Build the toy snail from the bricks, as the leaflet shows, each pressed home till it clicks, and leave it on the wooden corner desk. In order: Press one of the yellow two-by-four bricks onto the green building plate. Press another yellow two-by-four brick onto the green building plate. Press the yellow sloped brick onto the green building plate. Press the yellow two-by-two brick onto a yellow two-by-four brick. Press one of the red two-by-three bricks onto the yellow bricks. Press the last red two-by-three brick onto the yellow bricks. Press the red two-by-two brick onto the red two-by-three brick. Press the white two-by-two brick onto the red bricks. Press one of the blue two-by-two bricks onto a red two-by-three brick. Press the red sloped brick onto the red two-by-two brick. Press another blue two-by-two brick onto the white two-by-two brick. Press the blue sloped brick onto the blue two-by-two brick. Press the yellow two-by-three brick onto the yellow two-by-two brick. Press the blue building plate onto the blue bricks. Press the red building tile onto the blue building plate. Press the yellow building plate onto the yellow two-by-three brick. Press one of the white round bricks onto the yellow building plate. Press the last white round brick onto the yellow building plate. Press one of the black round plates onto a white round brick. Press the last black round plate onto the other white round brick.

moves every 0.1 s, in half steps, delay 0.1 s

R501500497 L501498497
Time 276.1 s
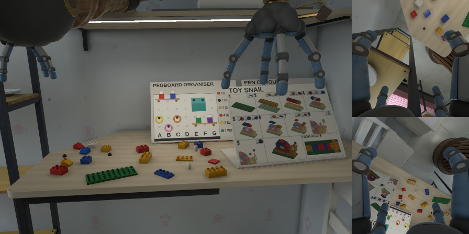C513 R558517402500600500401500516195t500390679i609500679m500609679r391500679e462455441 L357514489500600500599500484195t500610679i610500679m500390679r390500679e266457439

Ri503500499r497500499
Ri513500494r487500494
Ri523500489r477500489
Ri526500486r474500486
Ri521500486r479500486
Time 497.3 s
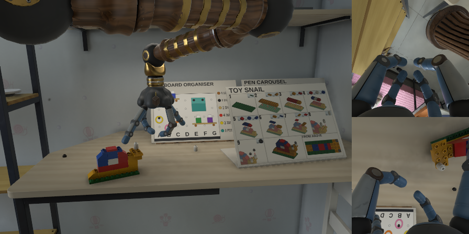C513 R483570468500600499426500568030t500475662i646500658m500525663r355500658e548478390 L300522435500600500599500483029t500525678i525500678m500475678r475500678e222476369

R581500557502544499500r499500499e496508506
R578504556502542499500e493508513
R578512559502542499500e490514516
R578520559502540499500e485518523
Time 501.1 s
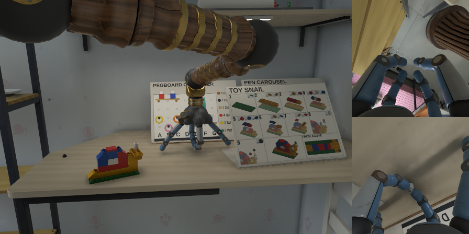C513 R518591493500600500482500598010t500485661i637500664m500514661r362500664e544495395 L300522435500600500599500483029t500525678i525500678m500475678r475500678e222475369

R485438483500504500500i492500505r508500505e507464496
R470430468500510500500i492500505r508500505e513460486
R453436452500514500500i492500505r507500504e519464475
R439452434498518501500i492500504r507500504e518476473
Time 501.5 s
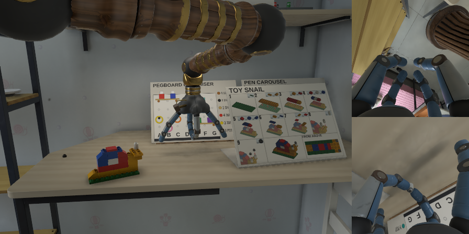C513 R514579489500600500486500599010t500485661i627500671m500514661r372500671e547486392 L300522435500600500599500483029t500525678i525500678m500475678r475500678e222475369

R433466426498522501500i491500504r506500503e516478474
R431474427498524501500e513480478
R429484424499524503500r504500502e511492481
R428486425499522503500r504500502e508494485
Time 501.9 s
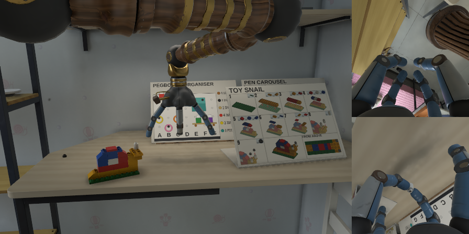C513 R500570474501600501502499600010t500485661i617500676m500514661r379500675e551480385 L300522435500600500599500483029t500525678i525500678m500475678r475500678e222476369

R428492425498522501500e505502493
R427496423498524501500e501504497
R425500424497524504500e500504500
R429502427497522504500e496506506
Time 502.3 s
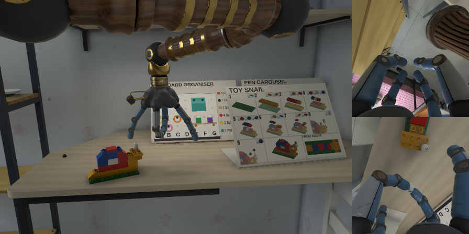C513 R484568458501600501520499598010t500485661i616500676m500514661r383500677e553479382 L300522435500600500599500483029t500525678i525500678m500475678r475500678e222476369

R439508437498518501500
R452514450498514501500
R471516470498508501500
R489518488
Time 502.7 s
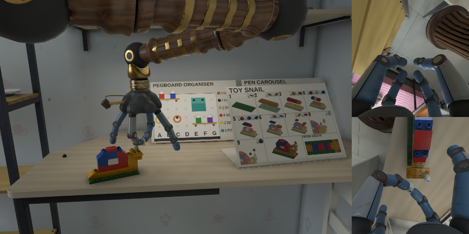C513 R470570444501600501534499594010t500485661i616500676m500514661r383500677e552481383 L299522435500600500599500483029t500525678i525500678m500475678r475500678e222476369

R498512496
R501504497
hold
hold
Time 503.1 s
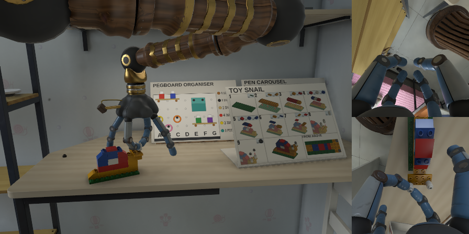C513 R468573443500600500535500594010t500485661i616500676m500514661r383500677e552483384 L300522435500600500599500483029t500525678i525500678m500475678r475500678e222476369

R502502499
R501504502
R501504502
R502502499
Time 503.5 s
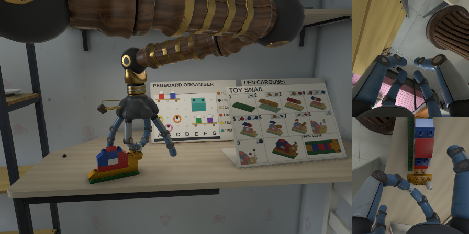C513 R468574443500600500535500594010t500485661i616500676m500514661r383500677e551484384 L299522435500600500599500483029t500525678i525500678m500475678r475500678e222476369

hold
hold
R501502497
R501504497
R501506497
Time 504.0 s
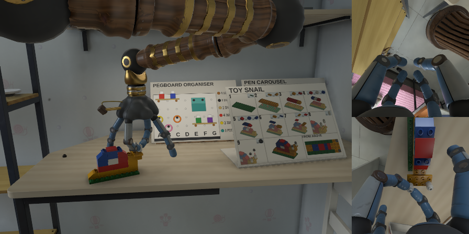C513 R468574443500600500535500594010t500485661i616500676m500514661r383500677e551484384 L299522435500600500599500483029t500525678i525500678m500475678r475500678e222476369

R501506497
hold
hold
R501504497
R501508497
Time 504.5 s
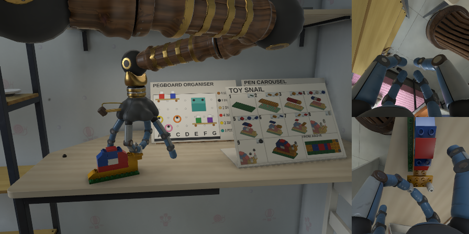C513 R468575443500600500535500594010t500485661i616500676m500514661r383500677e551485384 L299522435500600500599500483029t500525678i525500678m500475678r475500678e222476369

R501508497
R501508497
hold
hold
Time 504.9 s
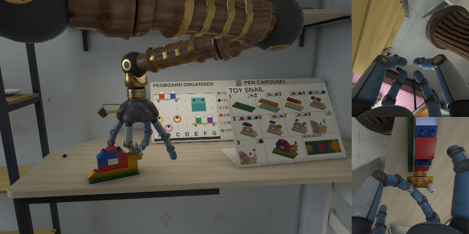C513 R468576443500600500535500594009t500485661i616500676m500514661r383500677e551485384 L299522435500600500599500483029t500525678i525500678m500475678r475500678e222476369

R501502497t500506497m499490494r501500500
R501498497t500502499m500496498
R501498497t500499500m500501500r499500500
R501498497r499500500
Rt500498499m500502499
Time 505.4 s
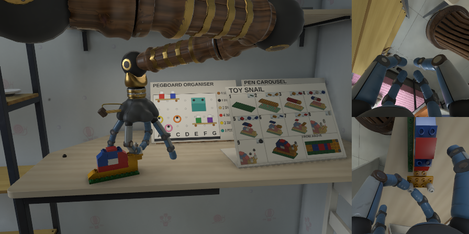C513 R468576443500600500535500594013t500483662i616500676m500516662r382500677e551485384 L299522435500600500599500483029t500525678i525500678m500475678r475500678e222476369

R501498497t500498499m500502499
Rt500494500i507500497m500506500r493500497
Rt500494501i518500490m500507501r484500491
Ri520500488r484500490
R502496499t500499501i519500487r488500492
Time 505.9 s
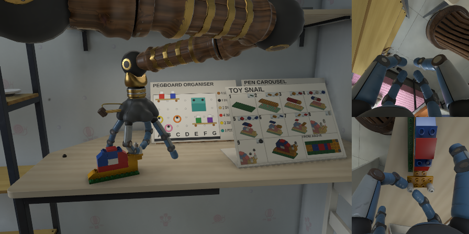C513 R468576443500600500535500594023t500478662i623500673m500521662r375500673e551485384 L299522435500600500599500483029t500525678i525500678m500475678r475500678e222476369

R502492499t500500501i513500490m500501501r488500491e499492503
R501486497500502500500i509500493r489500491e501484502
R499474498i504500497r492500493
R494464505i502500499
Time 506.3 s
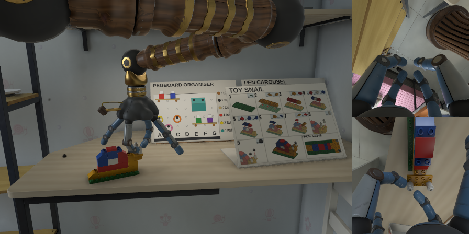C513 R468574443500600500536500593028t500476663i643500660m500524663r359500662e551483384 L299522435500600500599500483029t500525678i525500678m500475678r475500678e222475369

R478462523i502500499
R461466542500498500500r499500499
R448478560
R440490567e446500579
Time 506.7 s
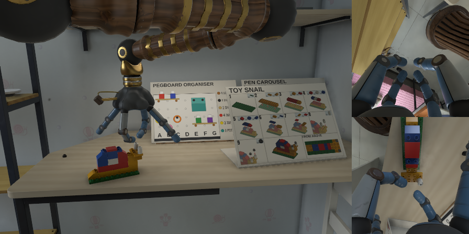C513 R464566449500600500535500594028t500476663i647500657m500524663r355500658e548480390 L300521435500600500599500483029t500525678i525500678m500475678r475500678e222475369

R440498567e443500577
R442504566501498502500e442506570
R443514563
R443522563503498501500
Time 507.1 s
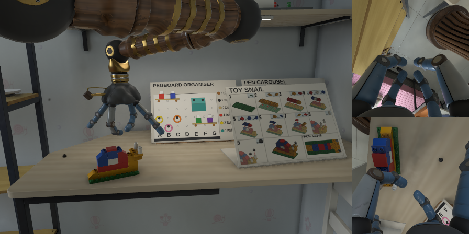C513 R450566464500600499535501594028t500476663i646500657m500524663r354500658e535480407 L299522435500600500599500483029t500525678i525500678m500475678r475500678e222476369

R443530563
R443540561
R450556552e440532544
R463566542
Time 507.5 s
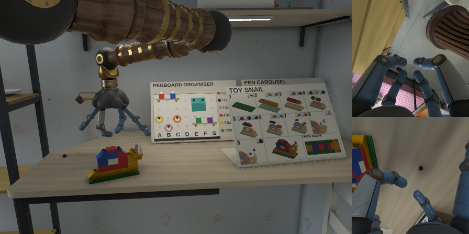C513 R437573479500600499534501594028t500476663i646500657m500524663r354500658e521487420 L299522435500600500599500483029t500525678i525500678m500475678r475500678e222476369

R481564525
R493556508503498501500
R498538501
R499520498
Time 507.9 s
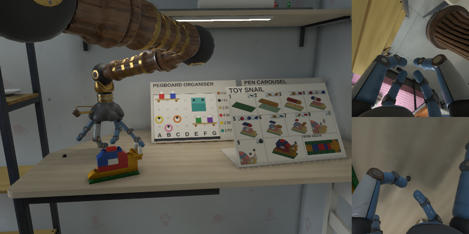C513 R431587486500600499533501594028t500476663i646500657m500524663r354500658e513494425 L299522435500600500599500483029t500525678i525500678m500475678r475500678e222475369

R501508497
hold
hold
hold
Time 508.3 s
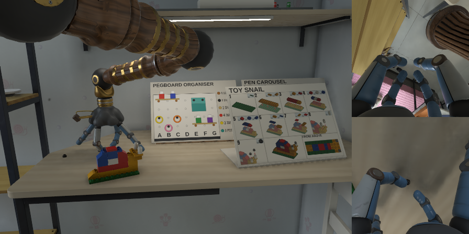C513 R430590486500600500533500594028t500476663i646500657m500524663r354500658e512496425 L299522435500600500599500483029t500525678i525500678m500475678r475500678e222475369

R504508491e500500500
R505518484
R503522489
R500520496
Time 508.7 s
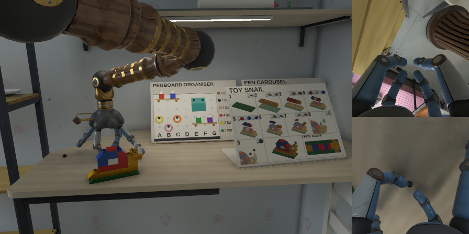C513 R431592484500600500533500594028t500476663i646500657m500524663r354500658e513497425 L299522435500600500599500483029t500525678i525500678m500475678r475500678e222475369

R501514497
R502508499
hold
hold
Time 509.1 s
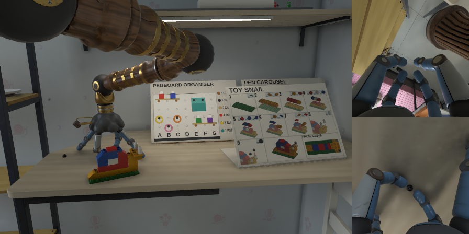C513 R431595484500600500533500594027t500477663i646500657m500523663r354500658e513499424 L299522435500600500599500483029t500525678i525500678m500475678r475500678e222475369

R504500495t500503500m500498500
Rt500505500m500495500
hold
R504500498t500505500m500496500
Rt500505500m500496500
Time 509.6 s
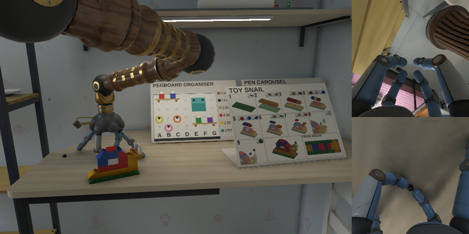C513 R431595484500600500533500594019t500481663i646500657m500520662r354500658e513499424 L299522435500600500599500483029t500525678i525500678m500475678r475500678e222475369

Rm500496501
Rt500504501m500496501
R501500497t500501499i499500501m500499499
Rt500502497i496500503m500496496r506500505
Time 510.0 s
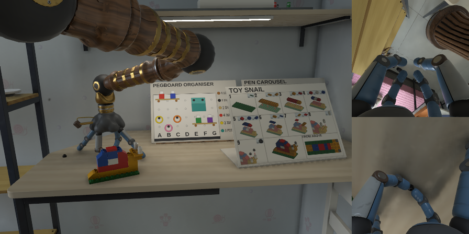C513 R431595484500600500533500594011t500485663i646500657m500516663r354500658e513499424 L299522435500600500599500483029t500525678i525500678m500475678r475500678e222475369

Ri492500507r508500506
Rt500503498i492500506m500495497r508500506
R501498497t500503499i492500506r508500506
R501490497i492500506r508500506
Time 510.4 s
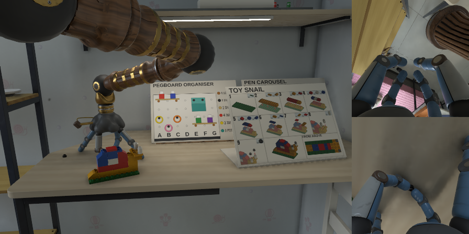C513 R431595484500600500533500594010t500486661i641500662m500516661r360500662e513499424 L299522435500600500599500483029t500525678i525500678m500475678r475500678e222475369

R501482497i492500506r508500505
R501466497i492500505r508500505e500476504
R504448495i494500504r508500505
R511430487i495500503
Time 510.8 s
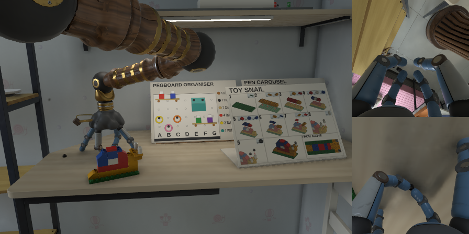C513 R431591484500600500533500594009t500486662i631500669m500515662r370500669e514496424 L299522435500600500599500483029t500525678i525500678m500475678r475500678e222475369

R524420476i495500503r506500504
R540420459500502500500e543452474
R556430442
R566448432498502501500
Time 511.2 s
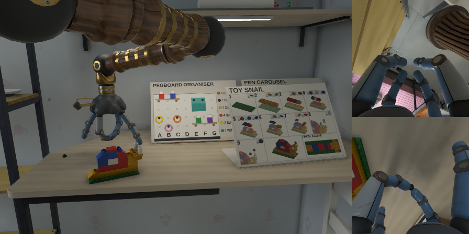C513 R436575479500600501534499594009t500486662i625500673m500515662r377500674e521487420 L299522435500600500599500483029t500525678i525500678m500475678r475500678e222475369

R573466429i498500501r501500500e570476435
R578478429497502499500
R576488429497502499500
R566498437
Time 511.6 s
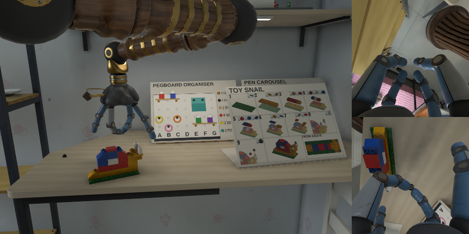C513 R452566464500600501535499594009t500486662i623500674m500515662r379500675e537481405 L299522435500600500599500483029t500525678i525500678m500475678r475500678e222476369

R551508451498502501500e538498447
R531516473e518500473
R513518491e504508494
R504512498499500498500e497512504
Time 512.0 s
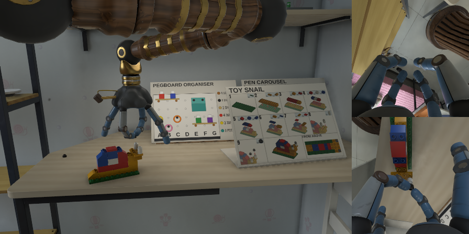C513 R463567454499600501536500593009t500486662i623500674m500515662r379500674e546480393 L300521435500600500599500483029t500525678i525500678m500475678r475500678e222476369

Re495502507
hold
hold
hold
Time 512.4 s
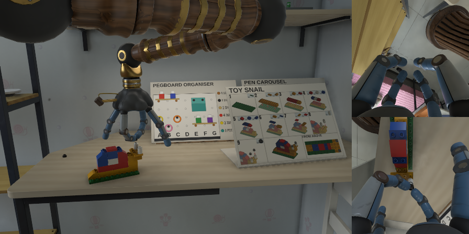C513 R463569454500600500536500593009t500486662i623500674m500515662r379500674e546481393 L299522435500600500599500483029t500525678i525500678m500475678r475500678e222476369

hold
R503504496
R504506498
R504504498
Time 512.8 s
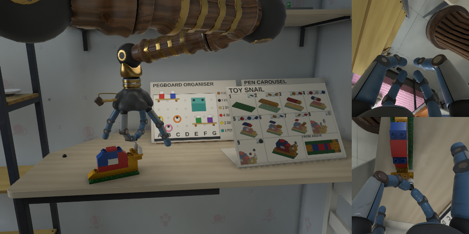C513 R463570454500600500536500593009t500486662i623500674m500515662r379500674e546481393 L299522435500600500599500483029t500525678i525500678m500475678r475500678e222475369

hold
R501500497
hold
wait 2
R502502499
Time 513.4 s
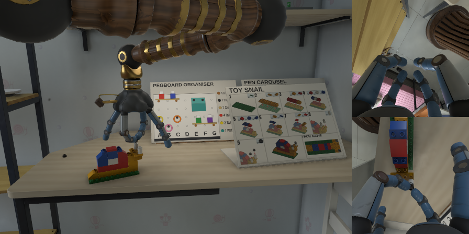C513 R463570454500600500536500593009t500486662i623500674m500515662r379500674e546482393 L299522435500600500599500483029t500525678i525500678m500475678r475500678e222476369

hold
R502504499
R502506499
hold
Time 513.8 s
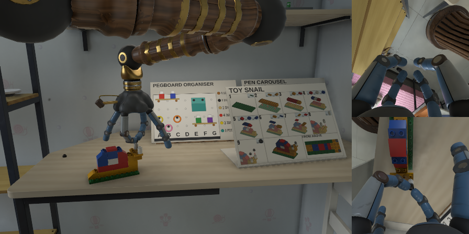C513 R463571454500600500536500593009t500486662i623500674m500515662r379500674e546482393 L299522435500600500599500483029t500525678i525500678m500475678r475500678e222476369

hold
R502496499
R502492499
R503492496
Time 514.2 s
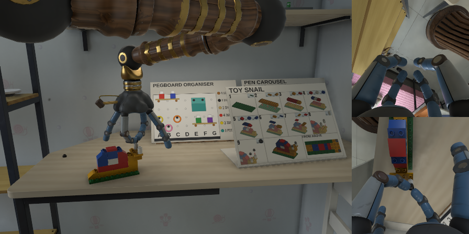C513 R463571454500600500536500593009t500486662i623500674m500515662r379500674e546482393 L299522435500600500599500483029t500525678i525500678m500475678r475500678e222476369

hold
R503500496
R503502496
R501504497
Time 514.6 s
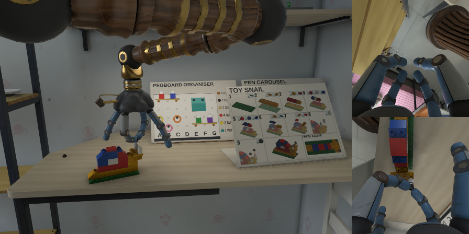C513 R464570454500600500536500593009t500486662i623500674m500515662r379500674e546482393 L299522435500600500599500483029t500525678i525500678m500475678r475500678e222476369

R501506497
hold
hold
hold
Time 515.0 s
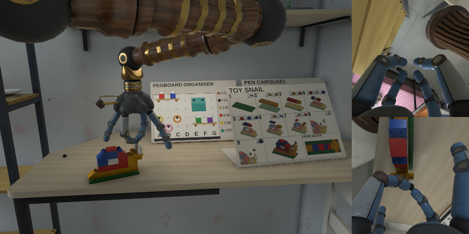C513 R464571454500600500536500593009t500486662i623500674m500515662r379500674e546483393 L299522435500600500599500483029t500525678i525500678m500475678r475500678e222476369

R501504497
R501506497
R501508497
R502508499
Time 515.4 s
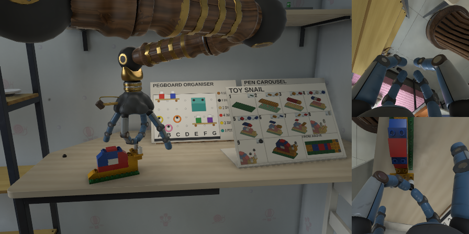C513 R464572454500600500536500593009t500486662i623500674m500515662r379500674e546483393 L299522435500600500599500483029t500525678i525500678m500475678r475500678e222475369

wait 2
R501502497t500502499i499500500m500497499
R501500497t500501500m500499500
R501498497t500499500i501500500m500501500
Rt500498500i501500500m500502500
